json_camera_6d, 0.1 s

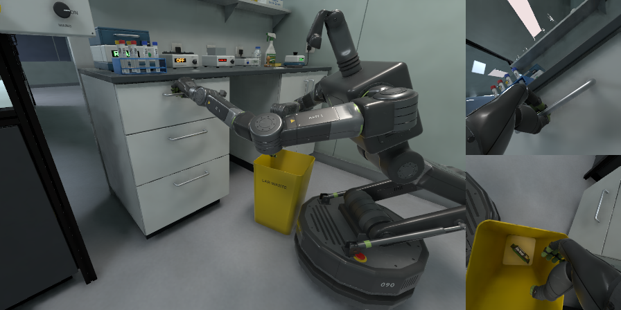R 255 -25 1179, 47 62 63, -73 68 -11, 64, tips 15 7 124, 21 87 126, 4 87 126, -13 87 122, -28 89 109. L -228 -274 970, -56 21 80, 34 94 -1, 0, tips 15 -39 124, 21 -48 125, 5 -47 121, -12 -45 121, -28 -54 109. Camera 950, 1 -91 -42
{"right": {"position": [0.255, -0.025, 1.179], "rotation": [0.493, 0.404, -0.771, -0.729, 0.675, -0.113], "gripper": 0.064, "thumb": [0.015, 0.007, 0.124], "index": [0.021, 0.087, 0.126], "middle": [0.004, 0.087, 0.126], "ring": [-0.013, 0.087, 0.122], "little": [-0.028, 0.089, 0.109]}, "left": {"position": [-0.228, -0.274, 0.970], "rotation": [0.756, -0.272, 0.595, 0.343, 0.939, -0.006], "gripper": 0.000, "thumb": [0.015, -0.039, 0.124], "index": [0.021, -0.048, 0.125], "middle": [0.005, -0.047, 0.121], "ring": [-0.012, -0.045, 0.121], "little": [-0.028, -0.054, 0.109]}}

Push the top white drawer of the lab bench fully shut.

{"right": {"position": [0.255, -0.025, 1.179], "rotation": [0.492, 0.403, -0.771, -0.729, 0.675, -0.112], "gripper": 0.064, "thumb": [0.015, 0.007, 0.124], "index": [0.021, 0.086, 0.126], "middle": [0.004, 0.087, 0.126], "ring": [-0.012, 0.086, 0.122], "little": [-0.028, 0.089, 0.109]}, "left": {"position": [-0.233, -0.278, 0.972], "rotation": [0.755, -0.275, 0.595, 0.344, 0.939, -0.002], "gripper": 0.000, "thumb": [0.020, -0.080, 0.100], "index": [0.018, -0.027, 0.114], "middle": [0.005, -0.043, 0.120], "ring": [-0.011, -0.042, 0.119], "little": [-0.028, -0.053, 0.108]}}
